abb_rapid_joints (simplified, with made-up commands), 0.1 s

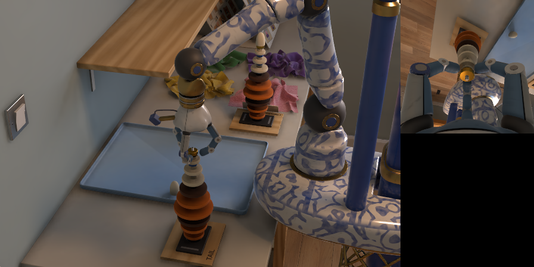R joints -29 7 14 110 -1 64 135, 341 256 287, -1 1 -100, -4 -100 -1, 31, tips 0 -24 132, 20 11 132, -20 12 132. Torso joints 520. Base. Camera -99 1492 1184, 27 -80 -54, -95 -32 -1
MoveAbsJ [-28.8,6.8,13.9,110.0,-0.7,63.5,135.0], v10, fine, tool0;
g_MoveTo 31.0;
Set_thumb [0.0,-23.8,132.2];
Set_index [20.2,11.4,132.2];
Set_middle [-20.3,11.7,132.5];
Set_torso [520.4];
Set_base [0.0,0.0,0.0];

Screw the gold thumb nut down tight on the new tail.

MoveAbsJ [-28.8,6.7,13.9,109.8,-0.7,63.8,135.0], v10, fine, tool0;
g_MoveTo 21.9;
Set_thumb [0.0,-18.8,132.2];
Set_index [16.2,9.4,132.2];
Set_middle [-16.3,9.7,132.5];
Set_base [0.2,0.0,0.0];
